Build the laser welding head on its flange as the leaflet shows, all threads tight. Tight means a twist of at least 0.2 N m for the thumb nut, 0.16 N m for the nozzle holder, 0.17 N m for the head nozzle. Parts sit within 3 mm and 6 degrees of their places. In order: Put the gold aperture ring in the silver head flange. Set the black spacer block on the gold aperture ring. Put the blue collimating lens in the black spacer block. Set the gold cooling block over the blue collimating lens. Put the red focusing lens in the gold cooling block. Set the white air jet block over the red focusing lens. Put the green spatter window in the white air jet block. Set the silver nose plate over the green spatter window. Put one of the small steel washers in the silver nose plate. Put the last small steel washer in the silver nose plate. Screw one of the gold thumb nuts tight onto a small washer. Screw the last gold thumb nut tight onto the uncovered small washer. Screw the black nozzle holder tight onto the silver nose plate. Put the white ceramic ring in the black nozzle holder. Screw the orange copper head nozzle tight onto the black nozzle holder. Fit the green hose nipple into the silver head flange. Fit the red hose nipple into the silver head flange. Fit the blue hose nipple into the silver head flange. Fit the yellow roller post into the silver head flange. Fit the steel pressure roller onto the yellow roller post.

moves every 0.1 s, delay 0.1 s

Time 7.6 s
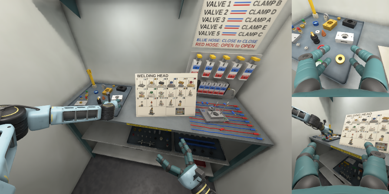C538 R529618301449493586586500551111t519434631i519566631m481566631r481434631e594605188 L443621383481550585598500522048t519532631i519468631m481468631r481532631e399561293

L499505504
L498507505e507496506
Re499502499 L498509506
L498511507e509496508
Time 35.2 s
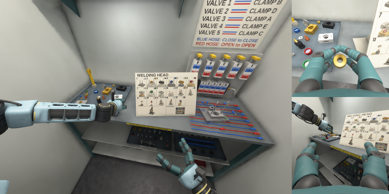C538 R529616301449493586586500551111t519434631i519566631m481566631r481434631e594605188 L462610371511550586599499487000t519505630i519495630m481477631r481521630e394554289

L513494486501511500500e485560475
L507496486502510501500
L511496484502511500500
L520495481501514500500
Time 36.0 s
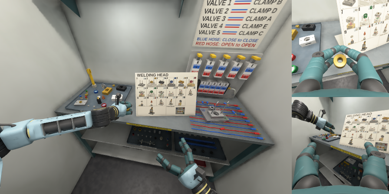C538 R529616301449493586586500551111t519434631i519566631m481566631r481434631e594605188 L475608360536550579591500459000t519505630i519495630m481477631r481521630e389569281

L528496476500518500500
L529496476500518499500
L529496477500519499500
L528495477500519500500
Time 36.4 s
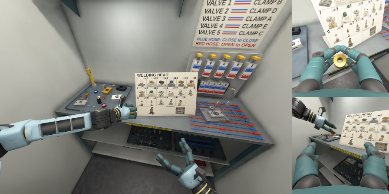C538 R529616301449493586586500551111t519434631i519566631m481566631r481434631e594605188 L484607352550550571581500442000t519505630i519495630m481477631r481521630e389569281

L528494476500519500500
L529493476500518500500
L529494476500518500500
L528494478500517500500
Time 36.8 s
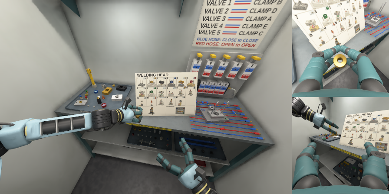C538 R529616301449493586586500551111t519434631i519566631m481566631r481434631e594605188 L494605345563550559568500427000t519505630i519495630m481477631r481521630e390568283

L525496480500516500500
L522497483500514499500
L517497486500511499500
L513498489500508500500
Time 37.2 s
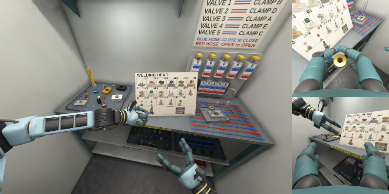C538 R529616301449493586586500551111t519434631i519566631m481566631r481434631e594605188 L501604339572550548555499417000t519505630i519495630m481477631r481521630e391567285

L508499492500505500500
hold
hold
hold
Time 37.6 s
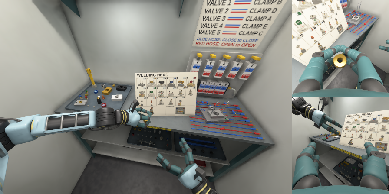C538 R529616301449493586586500551111t519434631i519566631m481566631r481434631e594605188 L503604338574550545553499415000t519505630i519495630m481477631r481521630e392567286

L500499499
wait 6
R500495499e500494501 L500495499e500494500
R500487499e500486501 L500487499e500486500
R500478499e500478500 L500477499e500477500
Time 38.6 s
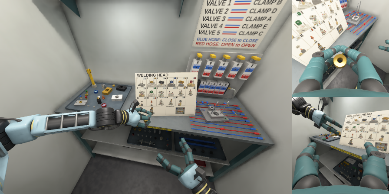C538 R529616301449493586586500551111t519434631i519566631m481566631r481434631e594606188 L503604338574550545553499415000t519505630i519495630m481477631r481521630e392567286

R500470499e500473500 L500469498e500472500
R500466499e500471499 L500466498e500469500
R500467499e500470500 L500467499e500470500
R500473499e500471501 L500473499e501472500
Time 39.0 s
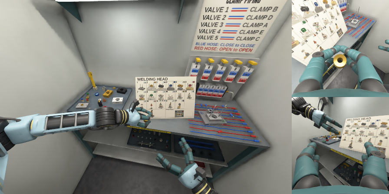C538 R529615301449493586586500551111t519434631i519566631m481566631r481434631e594606188 L503603338574550545553499415000t519505630i519495630m481477631r481521630e392567286

R500483499 L500482499
L500491499
hold
hold
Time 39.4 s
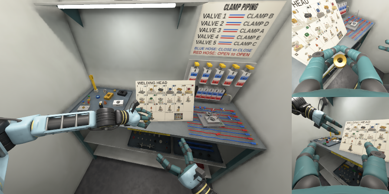C538 R529617301449493586586500551111t519434631i519566631m481566631r481434631e594605188 L503605338574550545553499415000t519505630i519495630m481477631r481521630e392567286

hold
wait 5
B502499498
B509495490
B519490478
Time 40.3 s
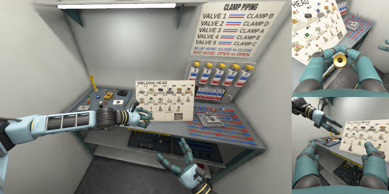C538 R529616301449493586586500551111t519434631i519566631m481566631r481434631e595605188 L503604338574549546553499415000t519505630i519495630m481477631r481521630e393567288

B530484465
B539478454
B547474445
B552470438
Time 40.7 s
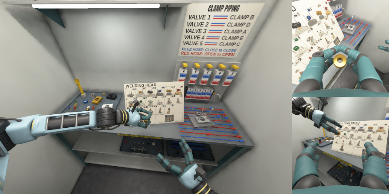C538 R530616301449493586586500551111t519434631i519566631m481566631r481434631e596605189 L503604338574549545553499415000t519505630i519495630m481477631r481521630e396567291

B556468433
B557466432
B557467432
B554468435
